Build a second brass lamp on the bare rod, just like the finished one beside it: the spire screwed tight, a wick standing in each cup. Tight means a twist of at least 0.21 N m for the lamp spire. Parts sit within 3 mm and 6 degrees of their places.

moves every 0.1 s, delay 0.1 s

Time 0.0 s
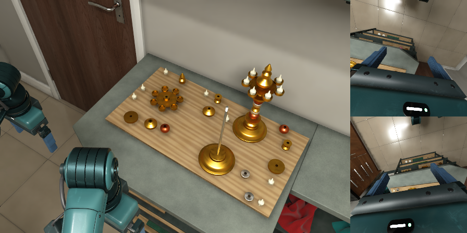C551 R470653306500600499415500552110e465619234 L409670369501600500415501552110e341649367

hold
R500498500 L500498500
R500493500e500494500 L500494500e500494500
R500487500e500487500 L500487500e500487500
R500482500e500481500 L500481500e500481500
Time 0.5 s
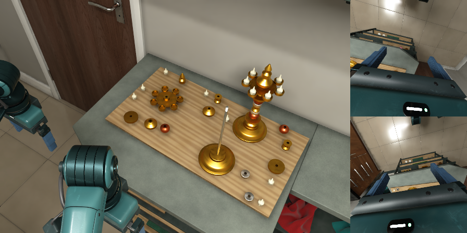C551 R470650306500600499415500552110e465616234 L409667369501600500415501552110e342646367

R500477500e499479500 L500477500e501478499
R500474500e499478501 L500475500e501477499
R500476500e499478501 L500476499e501478499
R500479500e500479500 L500478500e500479500
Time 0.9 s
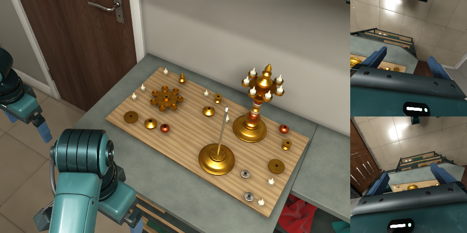C551 R470639306500600499415500552110e465607234 L409657369501600500415501552110e342637366

R500480500e500479500 L500480500e500479500
R500479500e500479500 L500480500e500479500
R500479500e500479500 L500479500e500479500
R500479500e500479500 L500479500e500479500
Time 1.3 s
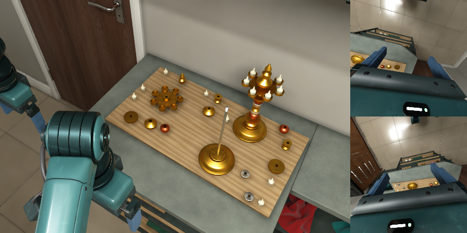C551 R470630306500600499415500552110e465598234 L409648369501600500415501552110e342627366

R500480500e500480500 L500480500e500479500
R500481500e500480500 L500481500e500480500
R500480500e500480500 L500480500e500480500
R500481500e500480500 L500480500e500480500
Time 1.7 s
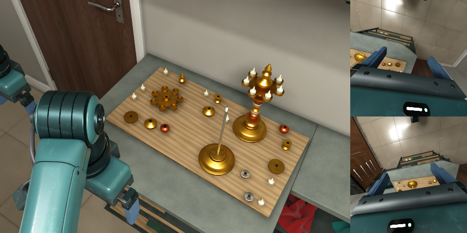C551 R470621306500600499415500552110e465589234 L409639369501600500415501552110e342619366

R500481500e501480500 L500481500e500481500
R500482500e501480499 L500482500e500481501
R500485500e502481499 L500485500e499482502
R500491500e502487499 L500491500e499488502
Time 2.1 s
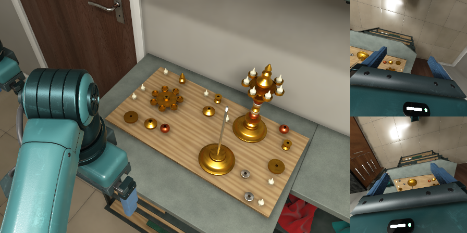C551 R470613306500600499415500552110e465581234 L409631369501600500415501552110e342610367

hold
hold
hold
hold
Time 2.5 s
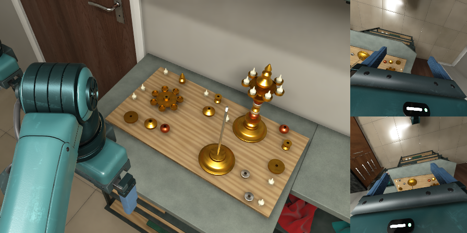C551 R470613306500600499415500552110e465580234 L409631369501600500415501552110e341610367

L500499500
R500499500
L500501501500499500500
L501506501499497499500
L502511502498494497500
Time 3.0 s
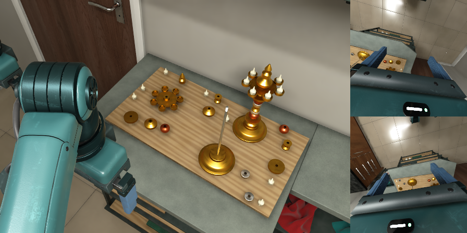C551 R470613306500600499415500552110e465580234 L409632369501600500414501551110e341610367

L502516504497491496500e495516508
L502521505497488495500e494525511
L503526505496485494500e491530512
L502530506494482493500e488532512
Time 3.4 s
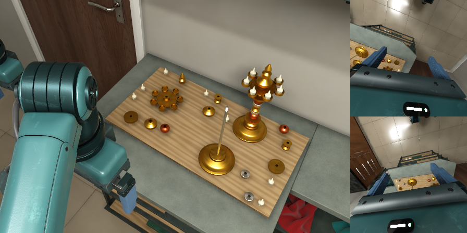C551 R470613306500600499415500552110e465579234 L410639371508600496408508538110e338620371

L501533506493480493500e485534510
L500535506492477492500e482540509
L499535505491474491500e479543508
L497535505490471491500e476544505
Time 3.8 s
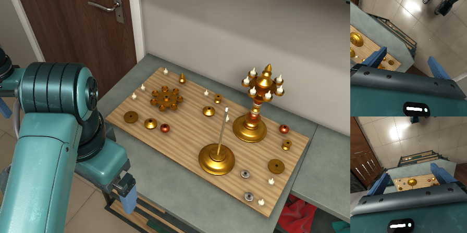C551 R470613306500600499415500552110e465580234 L411653373521597490403522505110e331636376

L495536505489470491500e473543502
L492536506488468491500e470545498
L489534506487467491500e468544494
L487531504487466491500e466541490
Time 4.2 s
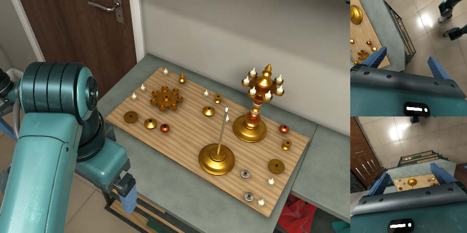C551 R470613306500600499415500552110e465579234 L408669376540591488415531457110e318655375

L484529503487466492500e465537487
L482526503487467492500e464534484
L480523503487468492500e464529482
L479519501488470493500e464523481
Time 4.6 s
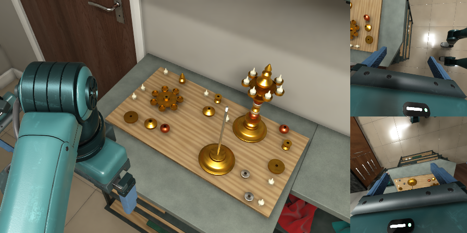C551 R470613306500600499415500552110e465579234 L401681378555583495451527417110e302670368

L480516500489472493500e466518481
L481513498489474493500e468514481
L481510497490477494500e470510482
L482508496492481494500e473506483
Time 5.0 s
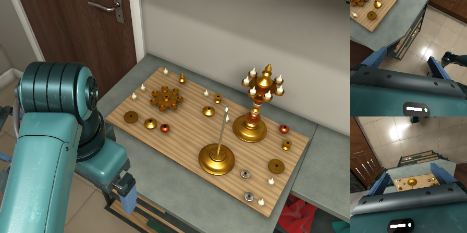C551 R470613306500600499415500552110e465579234 L392687377564577506491515401110e288676360

L485506495493483494500e476504484
L487504495494486495500e480502486
L490502495495489496500
L492501496496492497500
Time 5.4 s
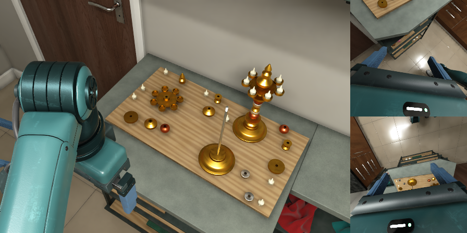C551 R470613306500600499415500552110e465579234 L386689376568572514516504401110e279677354

L495501497497494498500
L496501499
L499500499499499499500
L500500499
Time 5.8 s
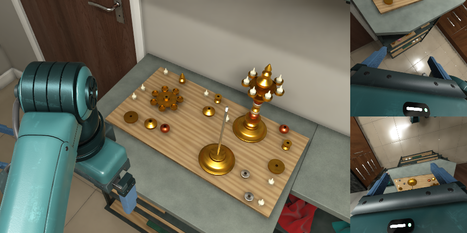C551 R470613306500600499415500552110e465579234 L383690375569571517523500403110e276677352

L500500500500500500500
L500500500
hold
R501500499500501500500
R505501498501504500500
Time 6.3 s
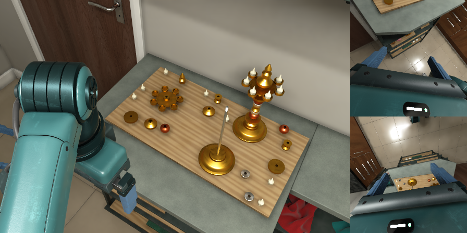C551 R470613306500600499415500553110e465579234 L384690374569571517523500403110e276677352

R512503495502508500500
R519505491503512500500
R524507488505517500500
R529510485506522500500e512516478
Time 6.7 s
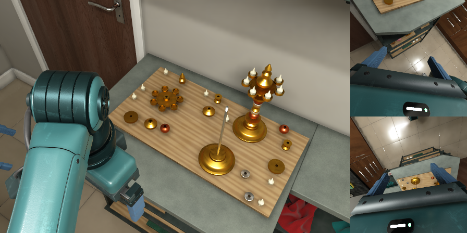C551 R478615303501600504426498567110e467582228 L384690374569571516523500403110e276677352

R534514482506525501500e514521476
R538518480507528503500e514524474
R538523479508531504500e515528472
R538530479508534505500e515533471
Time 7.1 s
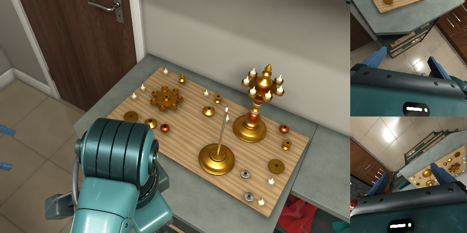C551 R493622294501599514460487591110e474593217 L384689374569571516523500403110e277677352

R537536480508535506500e515538472
R534542482508535508500e514543474
R529548486508535510500e513547477
R523553492508535511500e512551482
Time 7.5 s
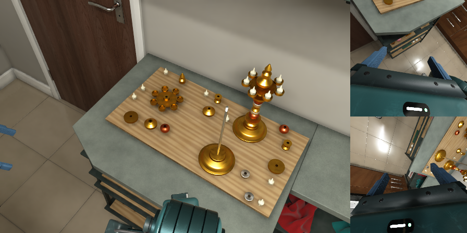C551 R508640286500597526512474596110e480611206 L384690374569571516523500403110e276677352

R517555500507534512500e511554488
R509556508507532514500e509557493
R501556516508529515500e508556500
R494553524508526514500e505557505
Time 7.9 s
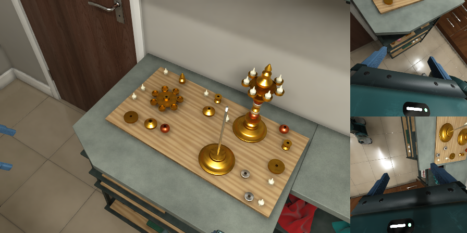C551 R512664289496592538560472575110e484635203 L384690374569571517523500403110e276677352

R489547531508524514500e503554510
R483539538509521514500e501551515
R478534542509519514500e500547520
R474527545508516513500e498544523
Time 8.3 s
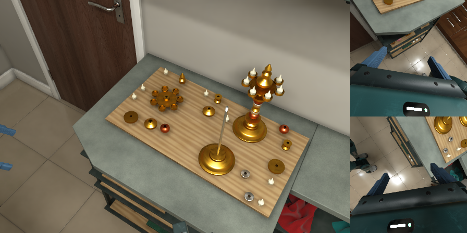C551 R507681302492587550583478551110e484657209 L384690374569571517523500403110e277677352

R471520544508513512500e497537525
R469514543508511512500e496532524
R470508539507509511500e496527523
R472504534507507510500
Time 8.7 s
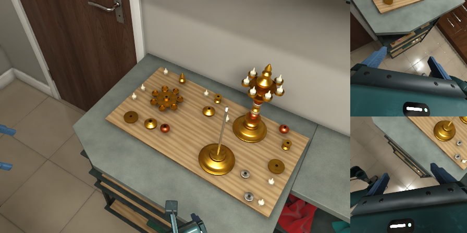C551 R495689320488578561594490532110e483671220 L384690374569571517523500403110e277677352

R475501529506505508500
R479500523504504506500
R484499517503503505500
R490499510
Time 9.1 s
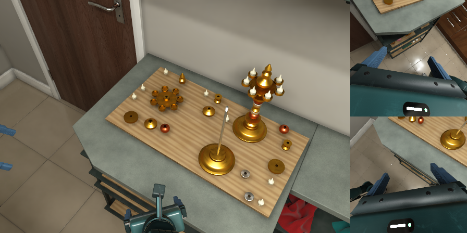C551 R485690332484572567597498524110e482678227 L384690374569571517523500403110e277677352

R496499504501500501500
R499500501501500501500
R500500500
hold
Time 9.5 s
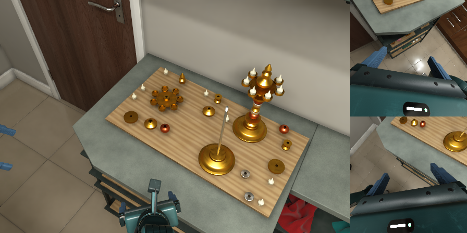C551 R483689334483570569597500523110e481678227 L384690374569571517523500403110e277677352

hold
B502498500
B508494500
B516489500
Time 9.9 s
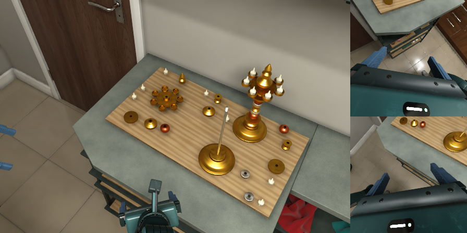C551 R484689334483570569597500523110e483678228 L385689375569570517523500403110e278677353

B524484499
B530479499
B536475499
B542471499
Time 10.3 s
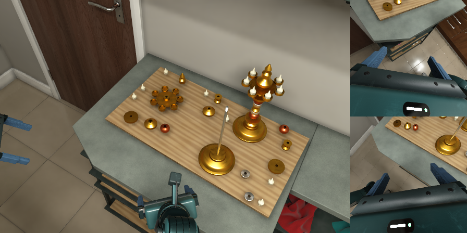C551 R498689340484571569597500523110e496678234 L399689381569571516523500403110e292677359

B546468498
B549466498
B552464499
B553463499
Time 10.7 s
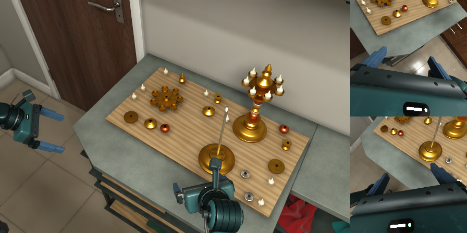C551 R522689350484571569597500523110e520678243 L423689391569571516523500403110e316677370

B553463499
B552464498
B551465498
R500500500 B548467499
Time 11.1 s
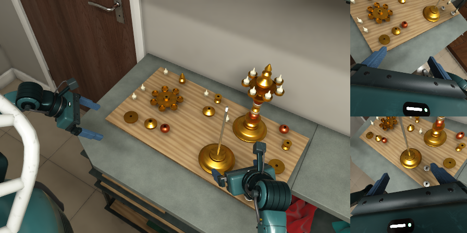C551 R548690360484571569597500522110e545678254 L449690402569571516522500402110e342677381

B544470499
B539473499
B533477499
B527481499
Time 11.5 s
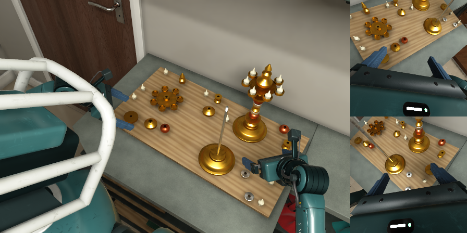C551 R568690368484571569598500522110e564678262 L469690410569571515522500402110e361677390

B521486499
B513491500
B505496500
hold
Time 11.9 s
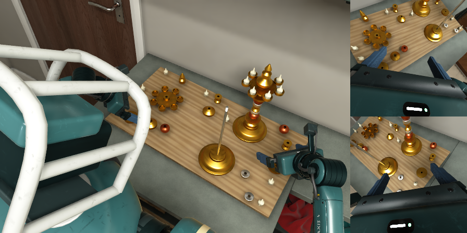C551 R575690371484571569598500522110e571678264 L476690413569571515522500402110e368677393

hold
hold
hold
hold
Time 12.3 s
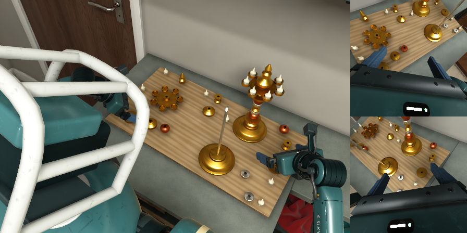C551 R574690371484571569598500522110e571678264 L476690413569571515522500402110e368677393

L501506503500504500493
L503513508500508500481
L505520512500512500500
L506524514500515499477
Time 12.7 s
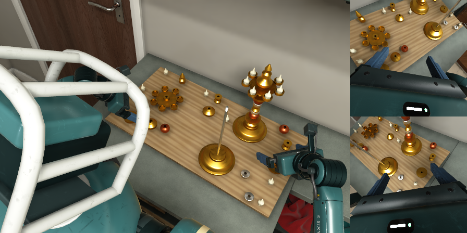C551 R574690371484571569598500522110e571678264 L477695416570571508511500401091e369678393

L506527515500517499500
L505528515500518500483
L505527515500517500500
L505525514501516500493
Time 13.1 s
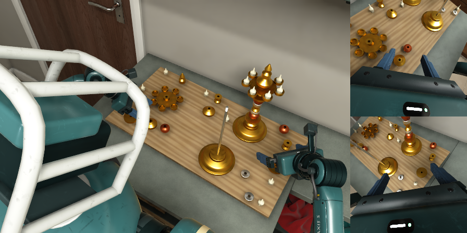C551 R574690371484571569598500522110e571678264 L480708423570570487483500401062e375681394

L504519511501512500500
L502512507500508500500
L500507504500504500500
L500503502
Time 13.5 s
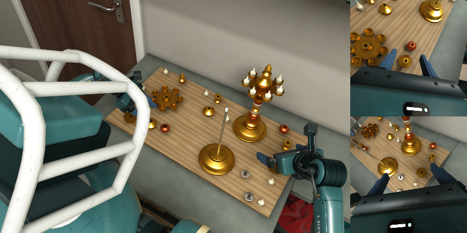C551 R574690371484571569598500522110e571678264 L480712426569570480472500404062e380683396

L500501501500501500500
L501501500500501500503
hold
L500500500500500500496
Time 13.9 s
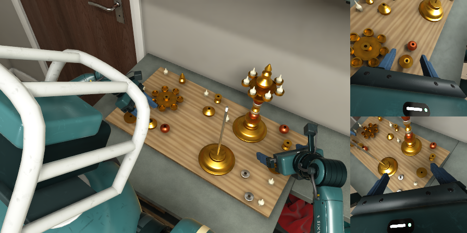C551 R574690371484571569598500522110e571678264 L481713426569570479471500404065e381684396

hold
hold
L500500501500499500505
hold
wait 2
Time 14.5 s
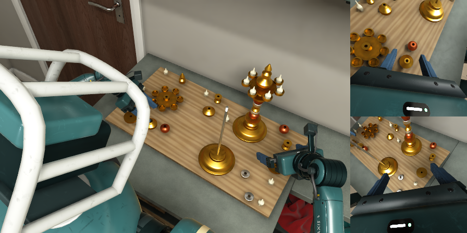C551 R574690371484571569598500522110e571678264 L481713426569570480472500404060e381684396

L499509499
L498517499
L499521499
L500521500
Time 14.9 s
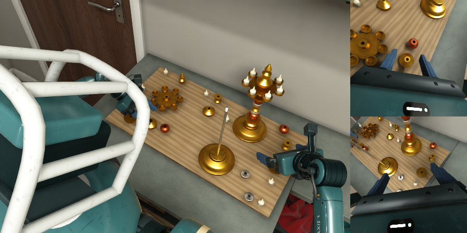C551 R574690371484571569598500522110e571678264 L480718426569570480472500404060e381685394

L500520500
L500516500
L500509500
hold
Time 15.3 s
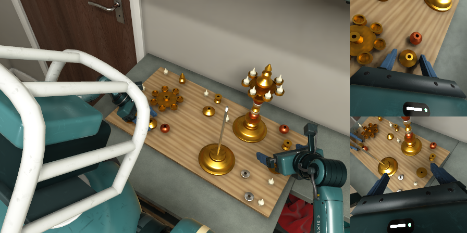C551 R574690371484571569598500522110e571678264 L480725426569570480472500404060e382687393

L500500500
L500500500500500500475
hold
hold
hold
